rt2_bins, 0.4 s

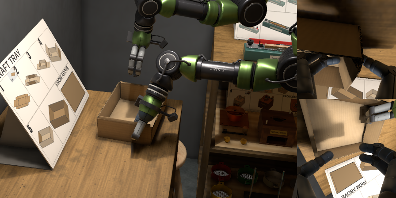R 554 16 945, 9 49 -87, -4 87 49, 48, tips 0 -34 132, 12 32 133, -12 32 132. L 525 197 839, 34 -11 -93, 12 99 -7, 26, tips 0 23 129, 12 -22 131, -12 -18 131. Camera 404 1418 1642, 6 -87 -48, -99 -10 6

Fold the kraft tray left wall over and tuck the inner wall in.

0 148 190 128 169 127 125 170 128 129 127 128 126 125 128 126 125 128 129 128 128 128 128 255 128 118 122 128 136 124 128 137 124
